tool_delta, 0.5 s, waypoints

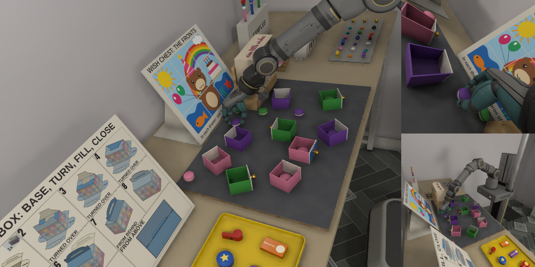R -17 652 882, 0 100 0, -99 0 14, 15, tips 13 20 104, 13 58 105, 5 37 58. Base. Camera 677, -12 61 79, 98 19 0

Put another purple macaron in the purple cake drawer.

R501500482500500500485t501507499i501493499m500501496
